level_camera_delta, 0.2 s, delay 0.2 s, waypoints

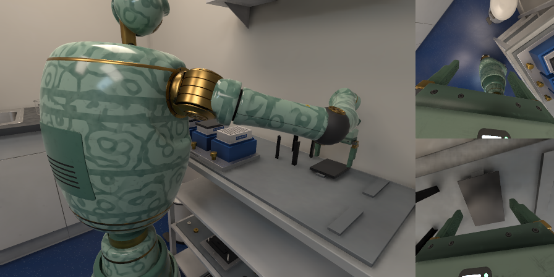R 463 335 752, 0 100 0, 60 0 -80, 105. L -349 181 1099, 0 100 1, 96 0 -26, 110. Base. Camera 400, 0 33 94, 100 -1 0

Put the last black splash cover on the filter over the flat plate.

R499508500500500500500 L500500500 B500500500
